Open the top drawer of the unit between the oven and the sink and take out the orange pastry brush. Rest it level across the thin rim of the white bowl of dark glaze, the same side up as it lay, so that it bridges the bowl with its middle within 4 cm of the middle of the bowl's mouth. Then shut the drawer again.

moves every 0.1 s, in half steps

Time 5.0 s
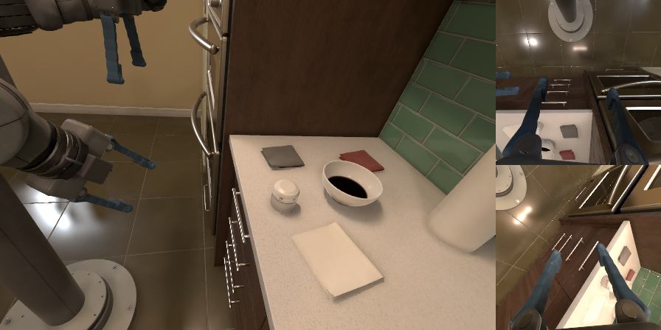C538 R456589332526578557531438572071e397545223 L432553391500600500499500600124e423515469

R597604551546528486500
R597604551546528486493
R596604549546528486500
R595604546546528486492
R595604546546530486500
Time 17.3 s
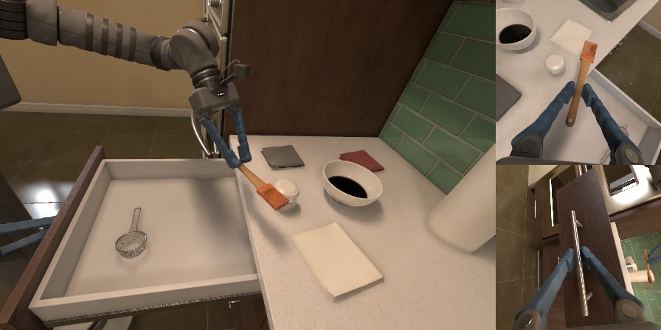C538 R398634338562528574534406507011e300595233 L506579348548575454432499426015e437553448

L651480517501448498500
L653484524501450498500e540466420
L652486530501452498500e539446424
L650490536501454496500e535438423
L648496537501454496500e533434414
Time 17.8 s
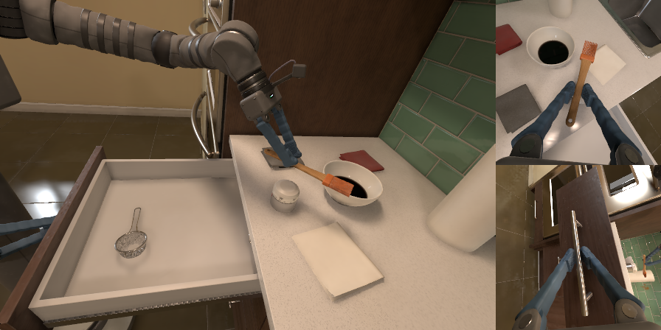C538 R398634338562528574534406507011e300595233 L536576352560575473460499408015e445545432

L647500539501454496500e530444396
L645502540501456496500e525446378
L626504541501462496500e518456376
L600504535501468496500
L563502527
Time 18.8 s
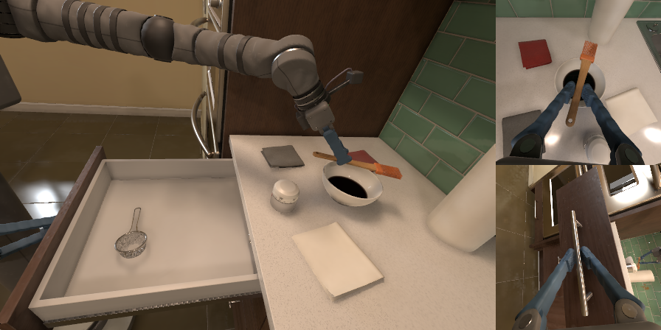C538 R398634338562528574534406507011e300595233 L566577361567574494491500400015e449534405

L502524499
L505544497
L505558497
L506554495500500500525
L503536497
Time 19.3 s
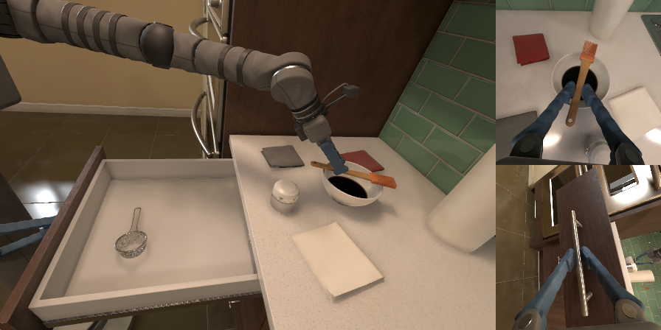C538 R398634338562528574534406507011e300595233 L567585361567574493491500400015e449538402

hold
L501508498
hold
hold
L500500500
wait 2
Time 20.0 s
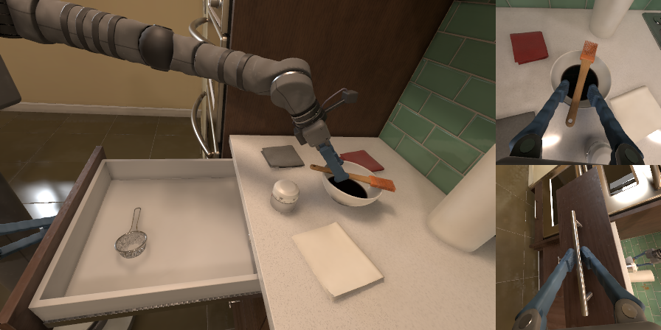C538 R398634338562528574534406507011e300595233 L567587360567574493491500400041e449539401

R524496503 L491472504
R554498509 L477444506500500500511
R595498517 L455416512
R625500522 L430410517500500500527e497450616
R641500524 L404416522e489448630
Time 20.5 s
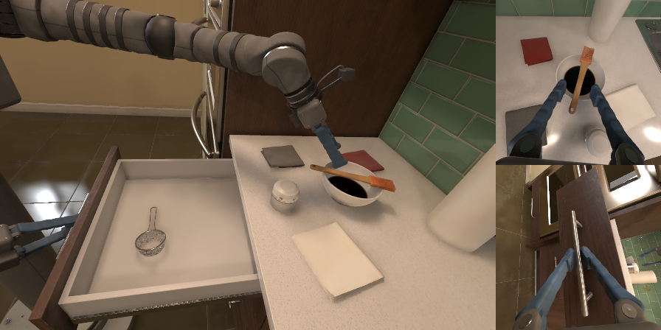C538 R411634341561528574534406507011e308601236 L560575362568573494491500400063e449535412

R648502527 L388430528499500502530
R653502526 L379446529
R655500526 L379454529499500504509
R659502526 L394462527
R660502524 L414468523
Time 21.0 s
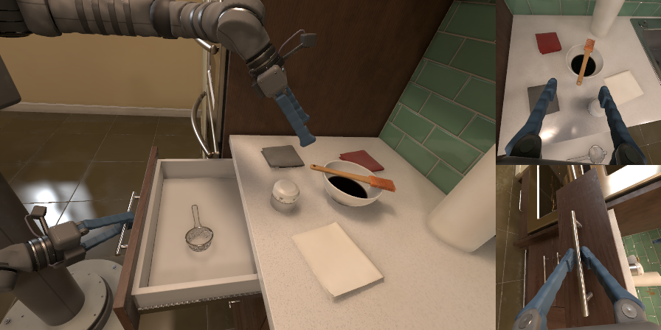C538 R441634346561528574534406507010e334610244 L538564367567573493491500400089e445527436

R662502522e646506541 L446478515
R662504522e646494541
R660502522e646482541
R658500521e646470541
R656502523e643462546 L500500500500500500500
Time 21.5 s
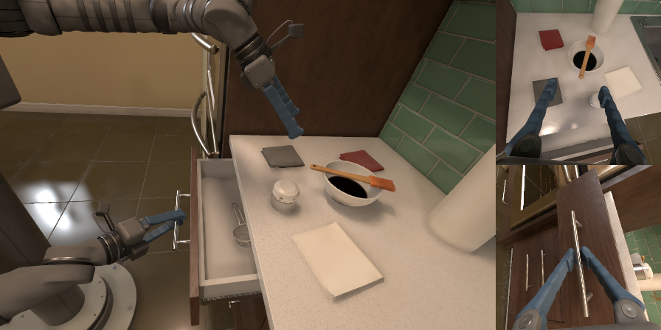C538 R471634352561527574534406507010e363609252 L533562368567574493491500400089e443525441

R655502526e638456555 L500500500
R654502528e631454572
R651500532
R638500528
R619500522 L500500500
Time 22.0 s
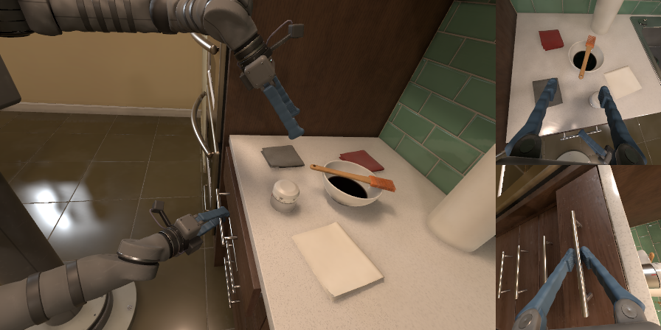C538 R500634358561528574534406507010e388601266 L533562368567574494491500400089e443525441

R593498517
R571498513501502498532
R545498509
hold
hold
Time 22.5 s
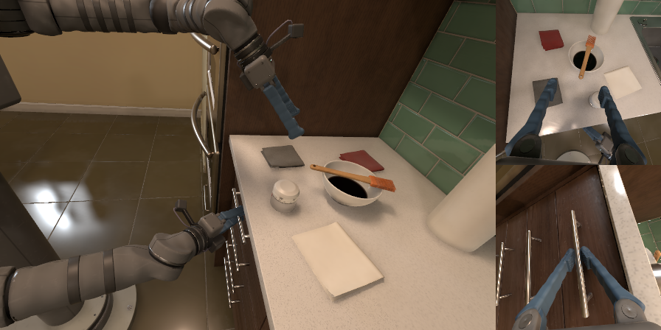C538 R511633360562527574533406507017e397597279 L533562368567574494491500400089e443525441

R506498500 L500500500
hold
hold
hold
hold
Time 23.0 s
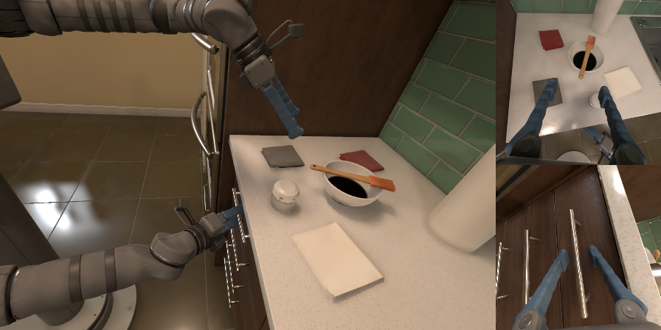C538 R512634360562527574533406507042e397596279 L533562368567574493491500400089e443525441

hold
hold
R500502500
R499504502
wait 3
R472496483500500500509
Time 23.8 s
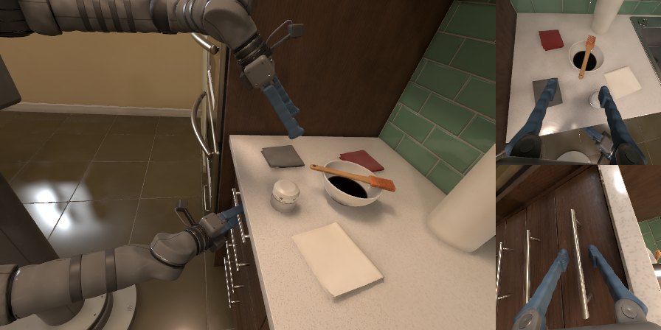C538 R512634360562527574534406507042e397597280 L533562368567574493491500400089e443525441

R443492467500500500521
R413486449
R395482444500500500528
R396482449
R407486456502498501500
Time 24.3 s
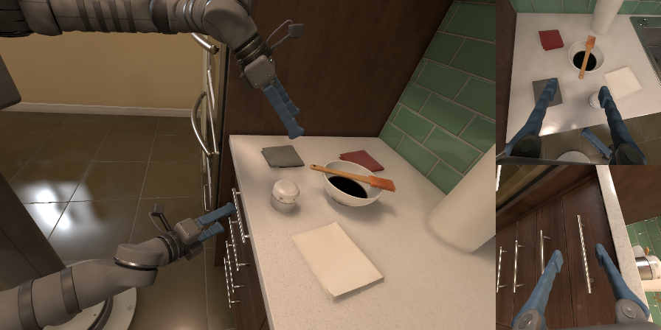C538 R497632352563528573534406507070e387599260 L533562368567574493491499400089e443525441

R435490473
hold
hold
R496498499
hold
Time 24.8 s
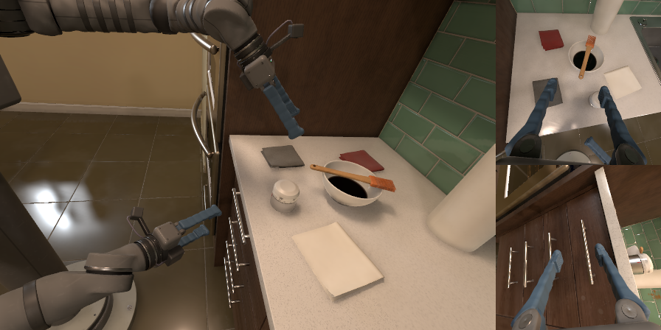C538 R489631348562527574534406506070e382600252 L533562368567574493491499400089e443525441

hold
hold
hold
hold
hold
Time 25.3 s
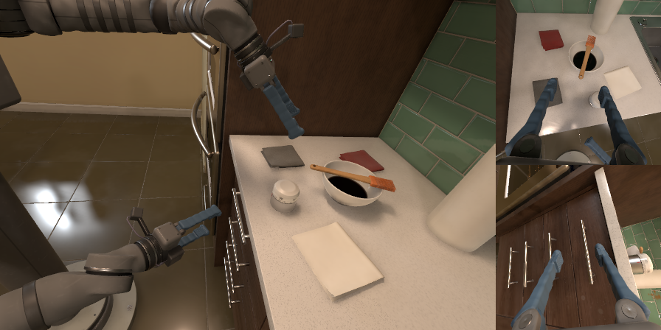C538 R489631348562527574534406506070e382600252 L533562368567574493491500400089e443525441

hold
hold
hold
hold
hold
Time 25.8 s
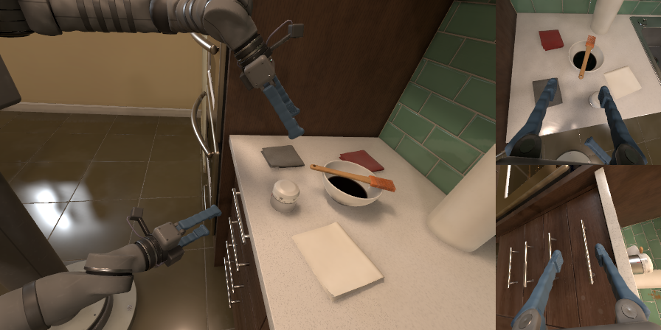C538 R489631348562527574534406506070e382600252 L533562368567574493491500400089e443525441

done
